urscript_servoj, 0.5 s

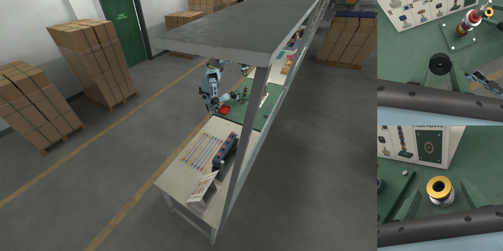R joints 33 49 -51 122 -4 -53 -120, 479 -206 859, 82 18 -55, 22 -98 0, 77. L joints 101 53 -73 122 84 -74 18, 461 156 1084, 31 -38 -87, -77 -64 0, 38. Torso joints 476. Base. Camera 442 -2267 2272, -28 67 -69, 94 32 -7
servoj([0.5775, 0.8497, -0.8860, 2.1231, -0.0744, -0.9241, -2.0987]) # right
rq_move(78) # right
servoj([1.7621, 0.9307, -1.2820, 2.1254, 1.4745, -1.2938, 0.3170]) # left
rq_move(166) # left
set_torso([0.476])
set_base([0.000, 0.000, 0.0000])

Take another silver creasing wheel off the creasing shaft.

servoj([0.6474, 0.8493, -0.9029, 2.3305, 0.0089, -1.1248, -2.1556]) # right
servoj([1.7623, 0.9316, -1.2815, 2.1254, 1.4753, -1.2937, 0.3165]) # left
rq_move(180) # left
